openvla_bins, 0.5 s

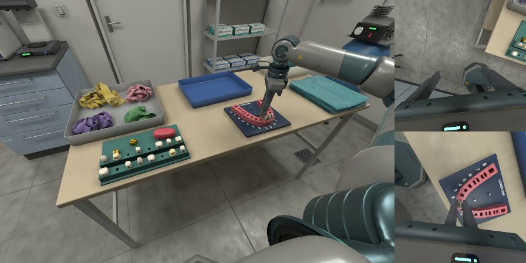R 293 -89 708, 0 72 70, 21 -68 70, 15. L -553 137 223, 0 72 69, 68 -50 53, 128. Base. Head -28 44. Camera 518, 0 -72 -69

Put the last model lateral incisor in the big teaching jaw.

127 128 128 128 128 128 0 128 128 128 128 128 128 255 128 128 128 128 128
